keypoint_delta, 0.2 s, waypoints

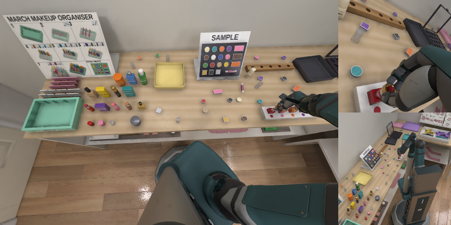R 530 520 233, 0 100 0, 71 0 71, 15, tips 15 32 124, 21 63 125, 4 60 125. Base. Head 52 69. Camera 606, 0 93 36, 100 0 0

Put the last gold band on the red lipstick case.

R501501499509501510489501491t501514495i499490497m501495499 B500500500
